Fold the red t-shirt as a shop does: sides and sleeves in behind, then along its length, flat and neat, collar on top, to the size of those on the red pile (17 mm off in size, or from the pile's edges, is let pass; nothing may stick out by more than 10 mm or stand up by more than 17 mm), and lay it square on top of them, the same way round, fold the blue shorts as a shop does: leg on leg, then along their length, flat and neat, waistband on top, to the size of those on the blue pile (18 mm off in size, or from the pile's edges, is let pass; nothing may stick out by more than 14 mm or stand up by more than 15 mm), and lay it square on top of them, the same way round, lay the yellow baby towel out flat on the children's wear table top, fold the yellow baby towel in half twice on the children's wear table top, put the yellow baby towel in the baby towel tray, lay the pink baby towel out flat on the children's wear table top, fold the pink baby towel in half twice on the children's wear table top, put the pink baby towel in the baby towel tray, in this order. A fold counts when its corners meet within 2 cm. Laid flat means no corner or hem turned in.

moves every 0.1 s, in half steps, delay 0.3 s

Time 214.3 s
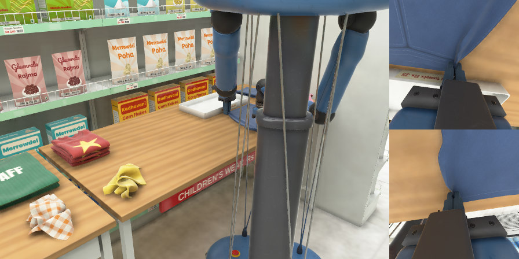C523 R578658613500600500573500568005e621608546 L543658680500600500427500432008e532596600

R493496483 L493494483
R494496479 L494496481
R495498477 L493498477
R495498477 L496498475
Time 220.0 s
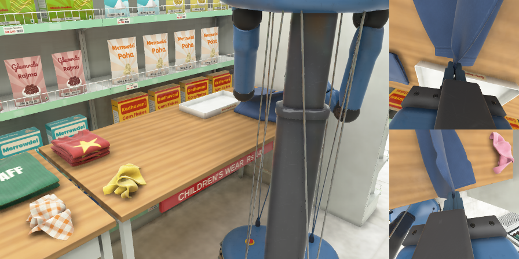C523 R619616639502589546568465564005e651610555 L570639693502598517427514433008e555603607

hold
hold
hold
hold
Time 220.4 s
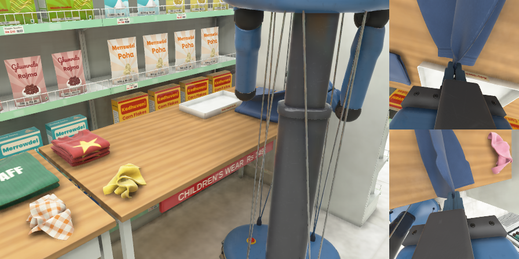C523 R619615639503588547568464564005e652610556 L570639693503598517427514433008e555603607

hold
hold
hold
hold
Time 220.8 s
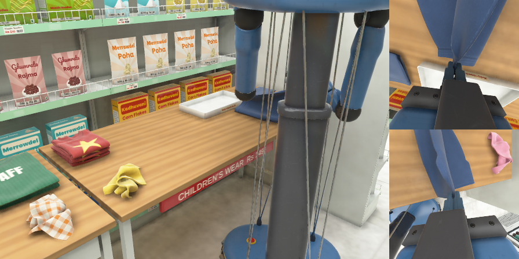C523 R619616639503588547568464564005e652610556 L571639694503598517427514433008e555603607

hold
hold
hold
hold
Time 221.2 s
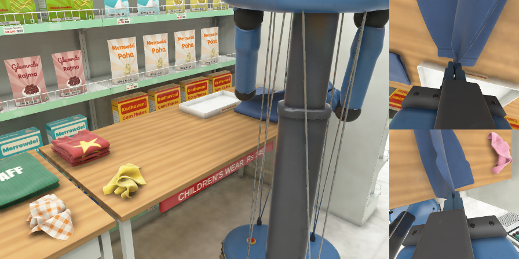C523 R619615639503588547568464564005e652610556 L571639693503598517427514433008e555603607

hold
R503504503497500501500 L502500501499500502500
R508510509495500503500 L503504503499500504500
R513514513492500504500 L503504505496500505500
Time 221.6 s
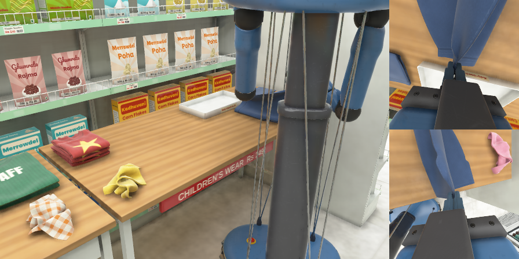C523 R619615639503588547568464564005e652610556 L571639693503598517427514433008e555603607

R515514513491502503500 L503504505496500505500
R514516515491502503500 L503506505496500505500
R513518517490500505500 L503506505497500508500
R515522518488500504500 L504506506497500508500
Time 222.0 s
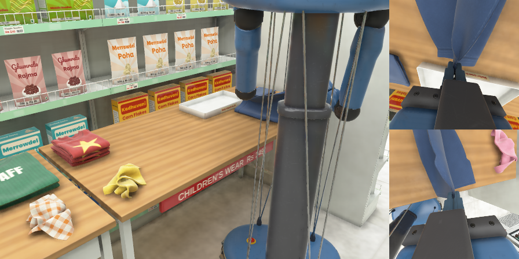C523 R622619642501591541570471565005e651609558 L571640694499599515427509432008e556602609

R517524518488502504500 L506508506496500507500
R518526521488502504500 L504510506495500509500
R520528523486502504500 L504510506495500509500
R521530524485502506500 L506510508495500509500
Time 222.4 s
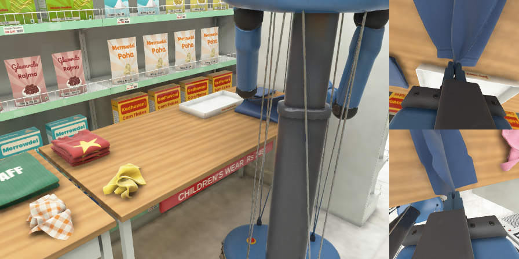C523 R625623646498594533571478567005e650609562 L572642695494599512427504432008e558601612

R521530524485502506500 L506510508495500509500
R521532524485500506500 L506512506495498509500
R521534524485500506500 L508512509495498509500
R521534524483500507500 L508514509495500509500
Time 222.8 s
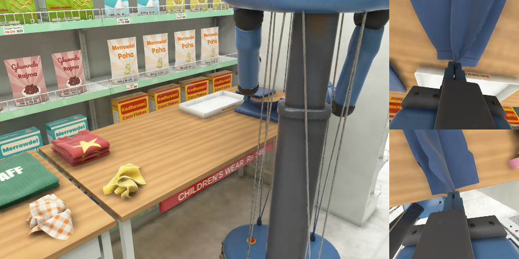C523 R630630651494597522573489568005e650608568 L573644697487599508427496432008e561599616

R521534524481500506500 L506514508494502511500
R521534524481500506500 L506514508494500511500
R520534523480500508500 L506514508494500511500
R520534523482498509500 L506514508494500511500
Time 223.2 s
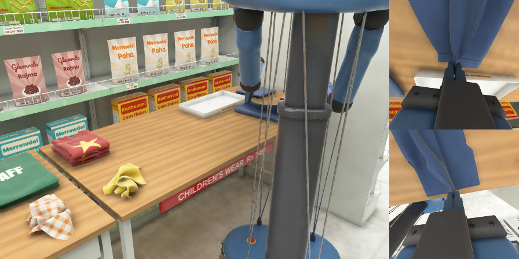C523 R634638657489599509573502569005e651606576 L575648699479598504427487432008e563596620

R520532522483498507500 L506514508495500509500
R518530521484500505500 L506514508495502509500
R514530520485500506500 L506512506495502509500
R513528517487498506500 L506510506496500507500
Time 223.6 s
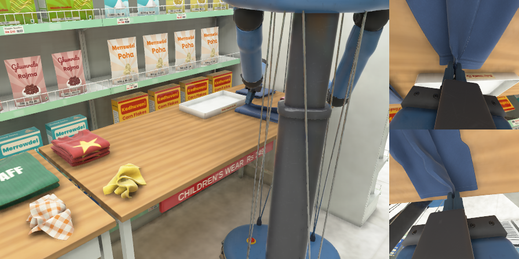C523 R639647663483598492571518568005e653602587 L576652701471596499429477433008e567591626

R513524517488500504500 L504510506496500505500
R514522515489500502500 L503510503498500506500
R511520510491500503500 L503508503498500506500
R506510506
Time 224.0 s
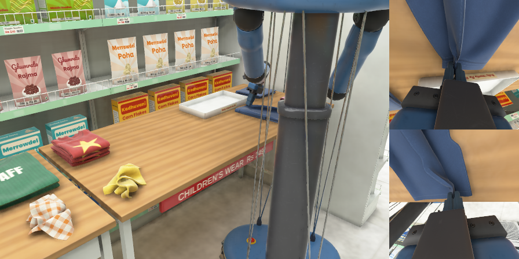C523 R642653666479596483570527566005e655598596 L577654702466594496430472435008e570587631

hold
hold
R499500497500500500500
hold
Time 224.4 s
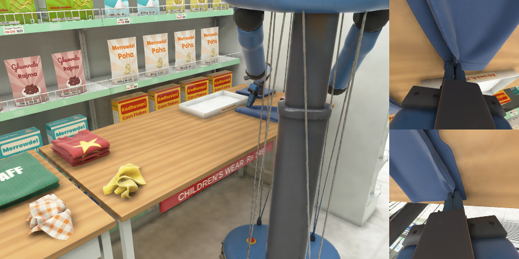C523 R644656668477595479570531565005e655595600 L578655703464593495431469435008e571585633

hold
hold
R504498501500500500505 L501498503
R505498504500500500514 L503498503500500500511
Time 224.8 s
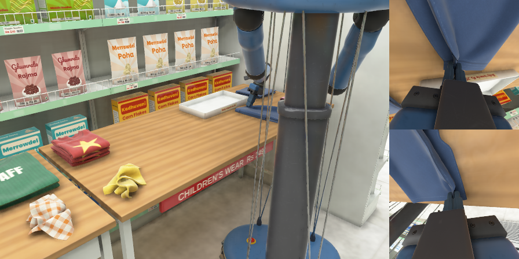C523 R644656668477595479570531565005e655595600 L578655703464593495431469435008e571585632

R504498506 L505498504
R504498506500500500516 L507498504500500500520
R505498504 L506498506
R505496504 L504498506
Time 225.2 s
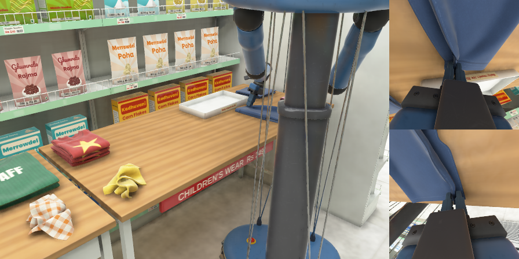C523 R644655669477595479570531565019e656595601 L578655703464593495431469435008e572584633

hold
hold
hold
hold
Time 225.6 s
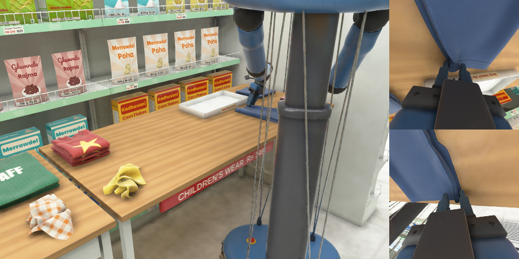C523 R645655669477595479570531565028e656594602 L579655704464593495431469435028e573582635

R500500500
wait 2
R503500503 L503498503
R506500506 L506498506
R509498510 L510498508
R511500510 L511500510
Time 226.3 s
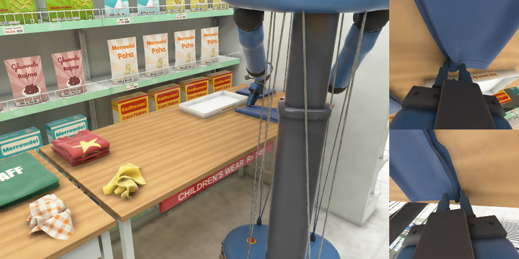C523 R646655670477595479570531565028e656594602 L580655705464593495431469435028e573582635

R511500510 L511500510
R513498511 L513498513
R513496511503500497500 L513496511503500497500
R513494511506500494500 L513494511508500494500
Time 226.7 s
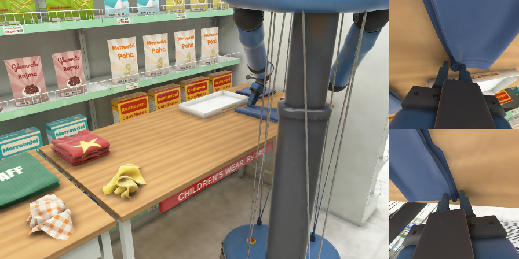C523 R648655672477595479570531565028e657592605 L582655707464593495431469435028e575577639

R511488510510500491500 L513488513511502491500
R509480510511500487500 L509480510512502489500
R501476503513500487500 L503474503512500489500
R494472498516500489506 L499472497510500489506
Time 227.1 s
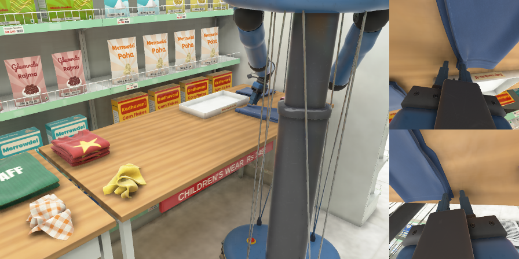C523 R651654675481597483571525566028e657592605 L585653710468595500429475434028e575578638

R488468492518500491500 L496470494510500489500
R480464489518500491500 L494468492510500489500
R477464488516500491500 L493464489508500488500
R473464487513500492507 L490462486508500490506
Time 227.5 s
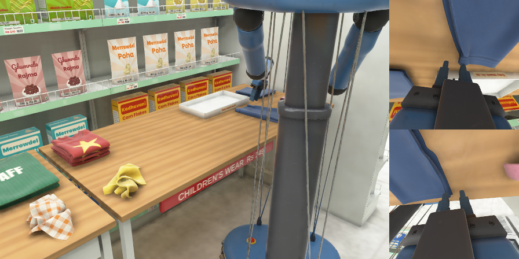C523 R650646674491600497573509568030e655597598 L585646709477597509427489432031e571587630

R472464484511500493500 L488464485507500492500
R470466483511500493500 L488468485505500491500
R472470484511500493500 L487470487504500493500
R475474485508500494500 L489474488504500495500
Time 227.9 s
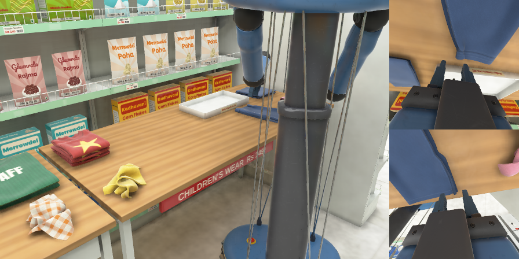C523 R644639672496600506573498568041e652601591 L583639707484598514427498432040e567593624

R484484490 L494482492503500497500
hold
hold
hold
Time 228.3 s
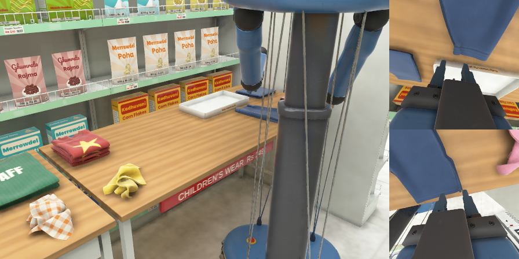C523 R639634669501599512573491568041e649602587 L581633704489598518427504432040e564596620

hold
hold
L493512496499500497495
L487526489497500497487
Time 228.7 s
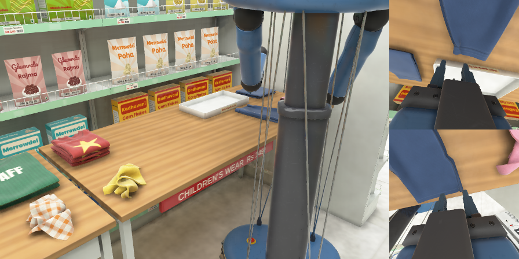C523 R639634669500599512573492568041e649602587 L581633705488598518427504432040e564596620

L482534485495500496500
L480538483493500496478
L480540483493500496500
L482540485494500494491
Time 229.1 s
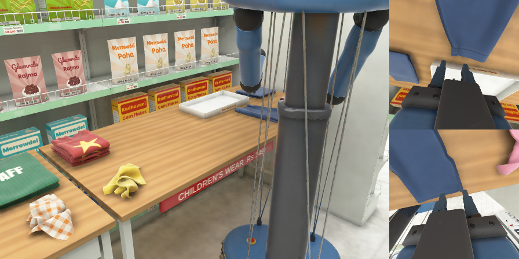C523 R639634669500599512573492568041e649602587 L578639702491598515427503432020e562597618

L484540486494500494500
L487538489494500494500
L494534494495500496500
L497532497497500497500
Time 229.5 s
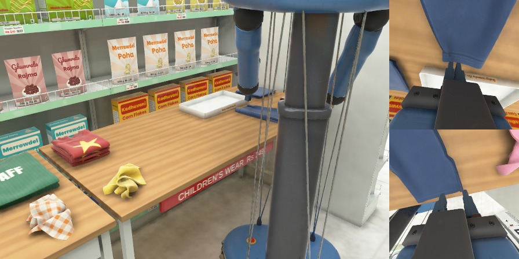C523 R639634669500599512573492568041e649602587 L574648699495599510427503432006e559599616

L498526499
L498522499500500500504
L501516498500500500504
L501512498
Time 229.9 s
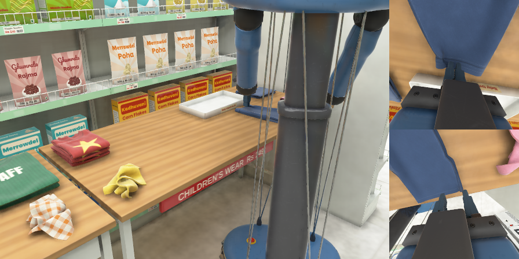C523 R639634669500599512573492568041e649602587 L573655698497600507427503432006e558599616

L504506501
L505502504500500500507
L506502506
L506502506500500500514
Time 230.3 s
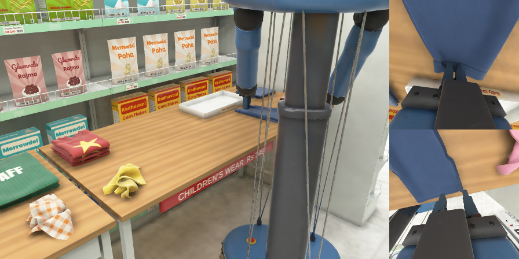C523 R639634669500599512573492568041e649602587 L574657698497600507427503432010e558599616

L506502506
L505502504500500500508
L505502504
L505502504500500500507
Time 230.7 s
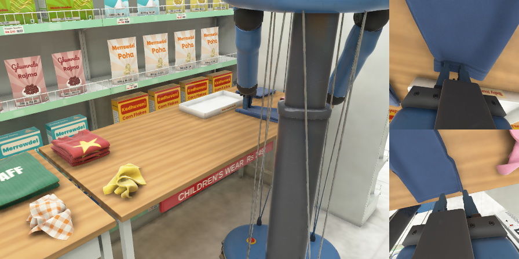C523 R639634669500599512573492568041e649602587 L575657700497600507427503432024e559598617

L506500506
L504502506500500500507
L504502506
L505500504500500500507
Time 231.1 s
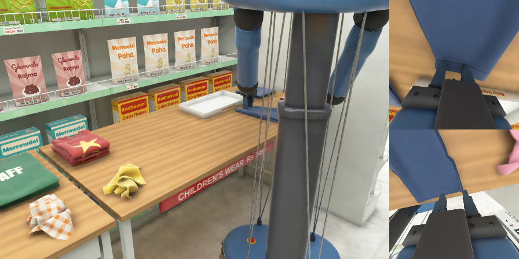C523 R639634669500599512573492568041e649602587 L576657701497600507427503432038e560597619

L506500506
L506502506500500500507
L507502504
L505502504
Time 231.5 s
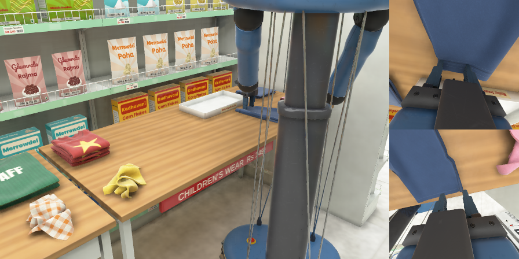C523 R639634669500599512573492568041e649602587 L577657702497600507427503432051e560596620

L503500503
hold
hold
L500490500
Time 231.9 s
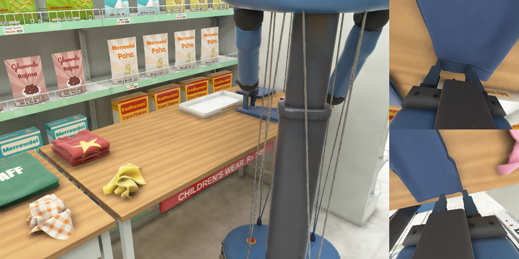C523 R639634669500599512573492568041e649602587 L578657703497600507427503432058e561596621

L500478500
L502470501
L500464500502500501500
L500460500505500504500
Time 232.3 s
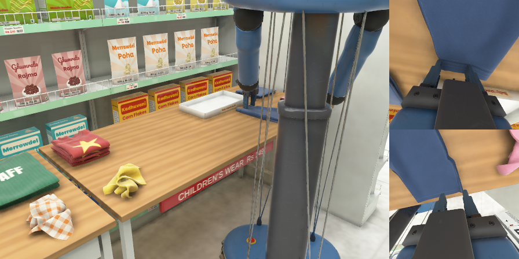C523 R639634669500599512573492568041e649602587 L578654703497600507427503432058e561596621

L499460497504500506500
L497460495504498506500
L496462494507498504500
L496468492507500504500
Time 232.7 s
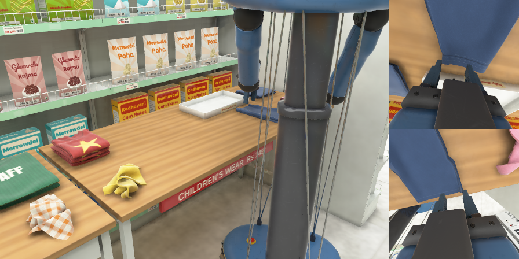C523 R639634669500599512573492568041e649602587 L578646703495599510427503432058e561596620

L496472492504500506500
L497476495505500504500
L497482495503500503500
L499490497501500503500
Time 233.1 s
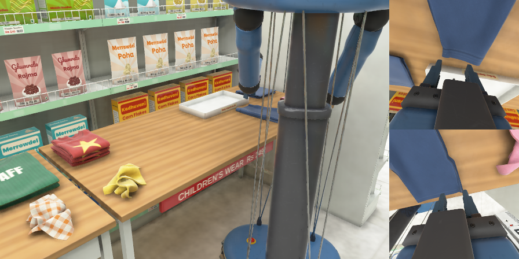C523 R639634669500599512573492568041e649602587 L577639701491599515427504432058e561598617

hold
L500500500
hold
R500498500
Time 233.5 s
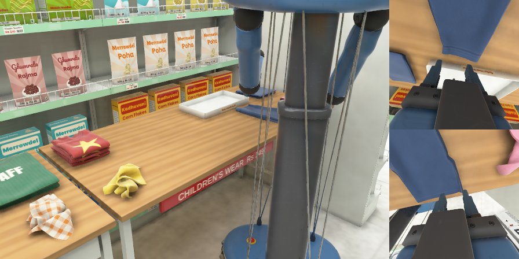C523 R639634669500599512573492568041e649602587 L577637701490598516427504432058e562598617

R500488500e500490500 L500490500e500490500
R500472500e500474500 L500472500e501474498
R500460500e500462500 L501458498e500462500
R501452498e500458500 L499452497e500460500
R501452498e500460500 L499452497e500460500
R500460500e500460500 L500460500e500460500
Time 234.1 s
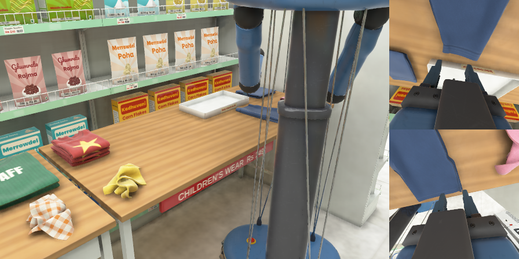C523 R639628669500599512573492568041e649597587 L577631701490598516427504432058e562593617

R499476502e501464496 L500476500e499464497
R500492500 L500492500
hold
hold
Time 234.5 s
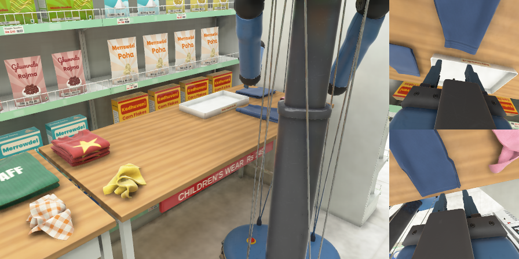C523 R639620669500599512573491568041e649588587 L577623701490598516427504432058e562584617

hold
hold
B501499501
B503496505
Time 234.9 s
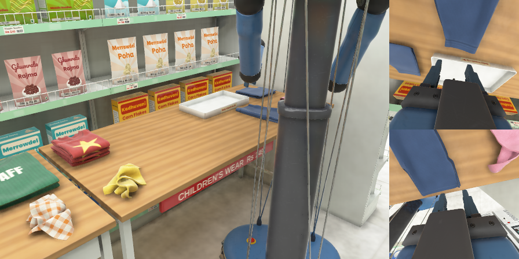C523 R639620669500599512573492568041e649588587 L577623701490598516427504432058e562584616

B506491511
B511485517
B515480524
B518476530
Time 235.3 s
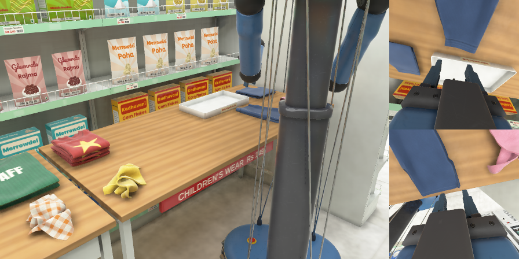C523 R639619670500599512572491569041e651588589 L576622701490598516428504430058e562584617

B522471535
B525467540
B528464545
B531461549
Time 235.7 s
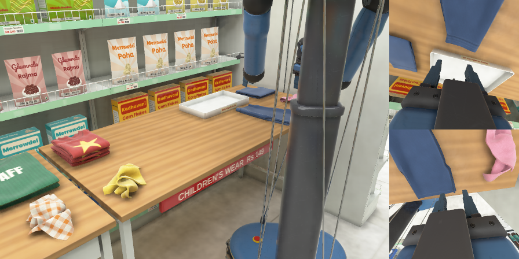C523 R640620681499599512564491576041e659588599 L574622705488598515436504423058e568584619

B533458553
B534456555
B536455557
B537454558
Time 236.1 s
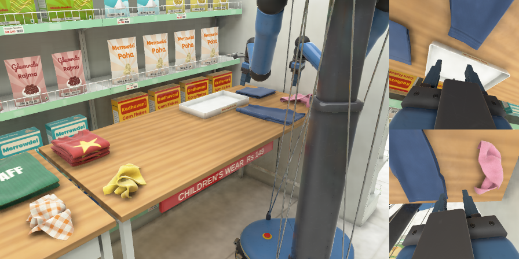C523 R638620696497599512551491586041e669588618 L569622710486598513449504414058e576584624

B537453558
B537453558
B536455557
B535456556
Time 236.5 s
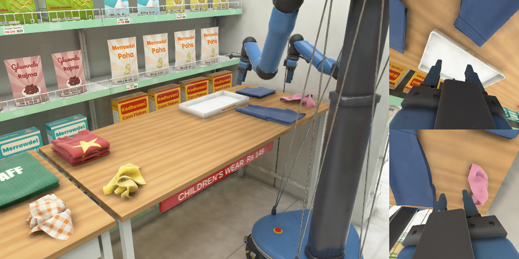C523 R634620711495599511537492593041e678588642 L564622714484598510463504407058e586584631

B533458553
B531460550
B529463546
B526466542
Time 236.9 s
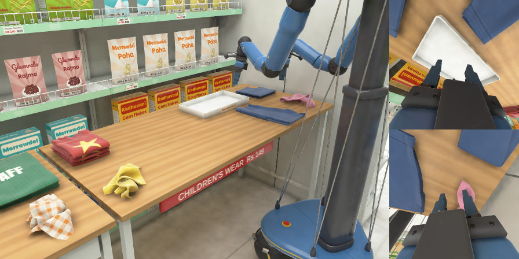C523 R626620727493599510520492598041e682588666 L557622718482598507480504402058e593584640

B522470537
B519475531
B516480525
B512484520
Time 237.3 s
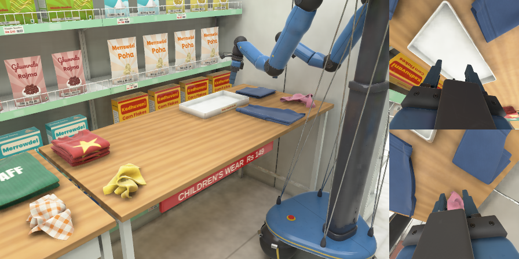C523 R618620739492599509506492599041e682588685 L551623720481598504494503400058e597584647

B507489513
B503495506
hold
hold
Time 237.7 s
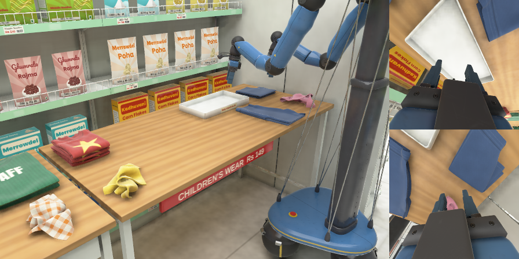C523 R615620743492599508501492600041e681588694 L549623720481598503499503400058e599584650

R499498497
hold
hold
hold
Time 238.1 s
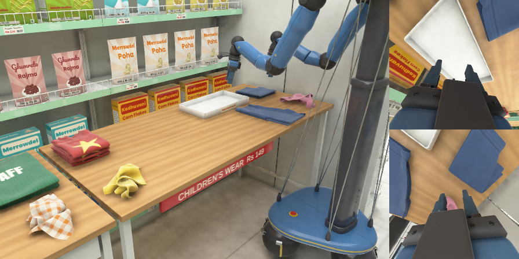C523 R614619742492599509501491600041e681588694 L549622719481598504499504400058e599584651

hold
hold
R499500497 L501500496
R487504487500496500500 L505502485501496498500
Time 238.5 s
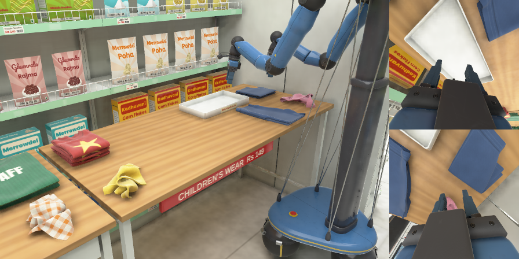C523 R615620743492599508501492600041e681588694 L549623720481598504499503400058e599584651

R477508475500492500500 L507506473501492498500
R472512470498490499500 L508508463501490498500
R469514466498490499500 L510510457501490496496
R467514461500490500500 L511512455501490496500
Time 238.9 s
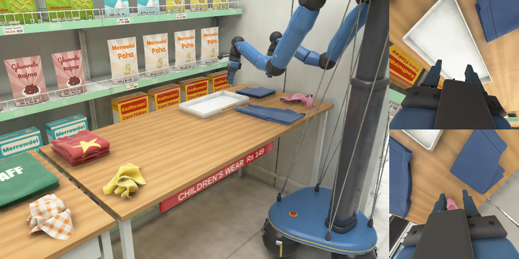C523 R612621740491599508498492600041e680588693 L550623717482598503503504400058e600585648

R465514459500488500500 L512514453499488496500
R463516460498486499500 L514514452500486494506
R461518459498484499500 L516516453502486494505
R463520458498484499500 L513516454501484496500
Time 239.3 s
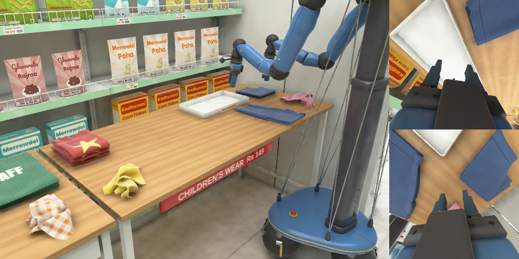C523 R603625731491599506488493599041e677587691 L552626705485599502513504401054e603589640

R463520458498484499500 L512516458500484494500
R465520461498484499500 L512518464500484494500
R465520465498482499500 L512518470502482494496
R470522469498482499500 L511520479502482494500
